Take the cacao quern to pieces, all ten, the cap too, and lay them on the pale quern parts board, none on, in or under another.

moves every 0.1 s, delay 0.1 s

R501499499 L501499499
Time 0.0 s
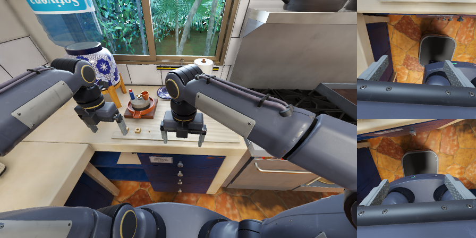C545 R501597315500600500599500488110e553536256 L432597327500600500599500488110e423541250

B502503501
B507511504
R499500500 B514522509
L497501501 B521532513
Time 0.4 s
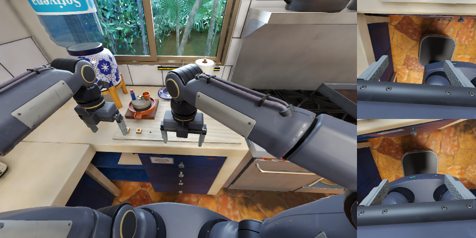C545 R501597315500600500599500488110e553536256 L432597328500600500599500488110e423541250

B526541516
R499500500 B531548519
B532552520
B534555522
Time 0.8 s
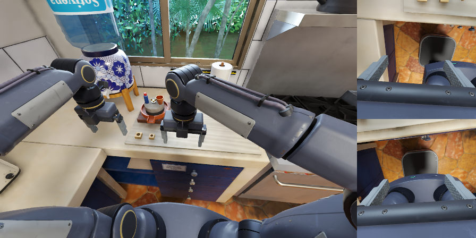C545 R501597315500600500599500488110e556536254 L432597327500600500599500488110e425541248

B533553521
B532550520
B528544518
B524537515
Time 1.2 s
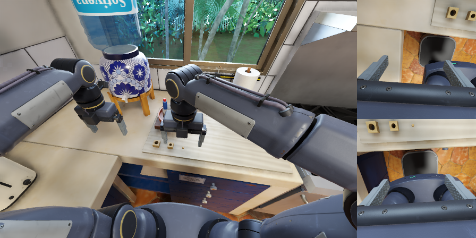C545 R501597315500600500599500488110e554536256 L432598327500600500599500488110e424541249

B518528511
B510516506
hold
hold
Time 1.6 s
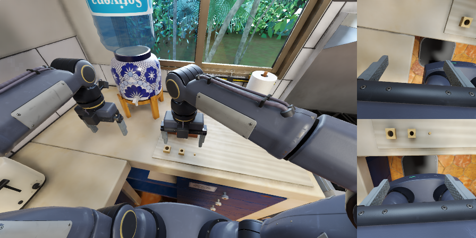C545 R502597314500600500599500488110e554536256 L433597327500600500599500488110e424541249

hold
hold
R499500500 L499500500
R501496499e501497500 L501496499e500497500
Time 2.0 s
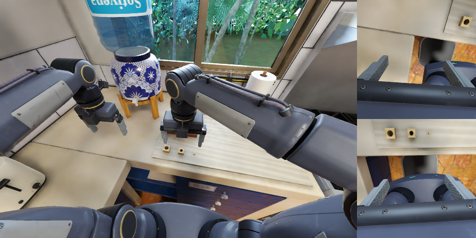C545 R501597315500600500599500488110e553536256 L432597327500600500599500488110e423541250

R501489498e501490500 L502489498e500490500
R501481499e500482500 L501481499e500482500
R501476499e500479499 L501476499e500479500
R501473499e500478500 L501473499e500479500
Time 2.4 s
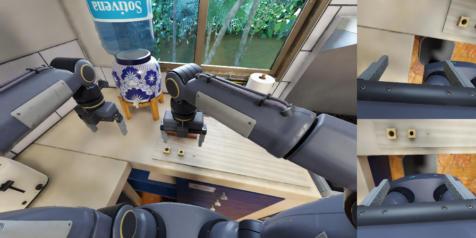C545 R501596315500600500599500488110e553536256 L432596327500600500599500488110e423541250

R501477499e500480500 L501476498e500480500
R501479499e500480500 L500478499e500480500
R500479498e500479500 L500479499e500479500
R500481498e500479500 L501482499e500479500
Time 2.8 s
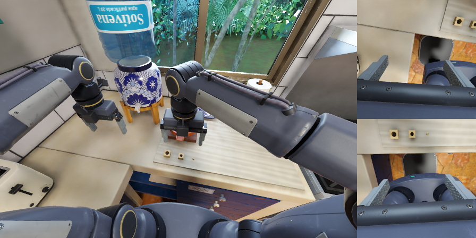C545 R501596315500600500599500488110e553536256 L432595327500600500599500488110e423541250

R501487499e500481500 L501487499e500481500
hold
hold
hold
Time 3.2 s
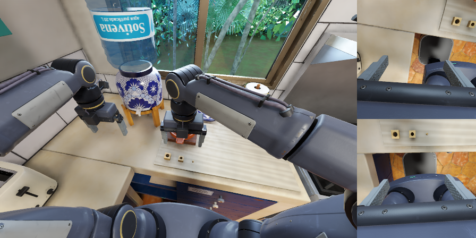C545 R501597315500600500599500488110e553536256 L432598327500600500599500488110e423541250

hold
hold
R504502507500498500500
R507505516500496500497
R511509525500494500500
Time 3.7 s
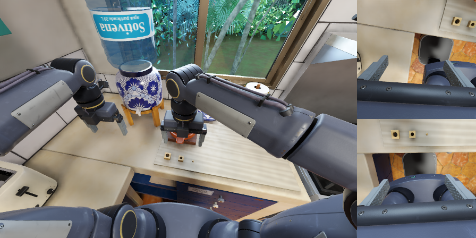C545 R502598316500600500599500490110e553536257 L432597327500600500599500488110e423541250

R513513531500493500495
R514515537500492500500
R514515541501490500497
R514515542501490500500
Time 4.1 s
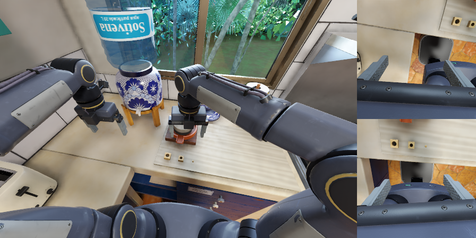C545 R507604332500600499600500502102e548538267 L432597327500600500599500488110e423541250

R514515541501491500500
R514515540501491500500
R516516542501490500495
R517516541500490500500
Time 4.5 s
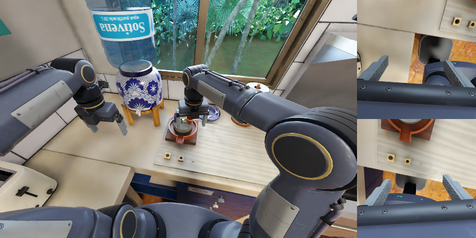C545 R513610350500600500599500516098e544543281 L432597327500600500599500488110e423541250

R517516539500491501500
R514513534501492501500
R511510530501493500500
R509507522501495500500
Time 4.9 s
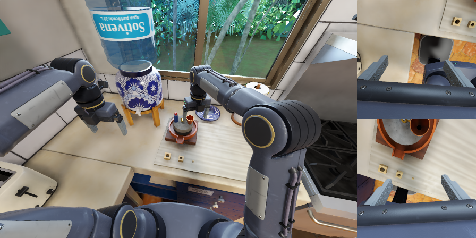C545 R520617366500600499596501529097e543550293 L432597327500600500599500488110e423541249

R507506515501496500497
R504502507
hold
hold
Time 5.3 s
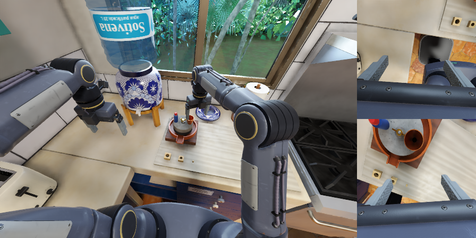C545 R522619372500600500594500534094e543553297 L432597327500600500599500488110e423541249

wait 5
R501499498
hold
R501499498
hold
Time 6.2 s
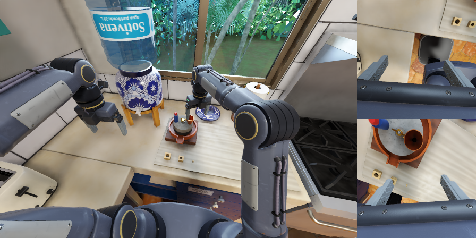C545 R522619372500600500594500534094e543552297 L432597327500600500599500488110e423541249

hold
R500500501500497500500 L505501503501502500497
R499501503500493500497 L509503509501503500500
R499502505500490500500 L514505514502505499492
R499503506500488500500 L517506517503506499489
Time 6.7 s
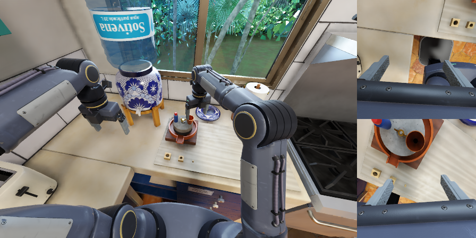C545 R521620374500600500591500542094e543554298 L436599331501600501599500484102e422540253

R499503506500486500500 L520506518503507499500
R498503507500484500496 L522506520503508499494
R497504508500483500500 L523508522504508499500
R497504508500484500497 L523508523504508499494
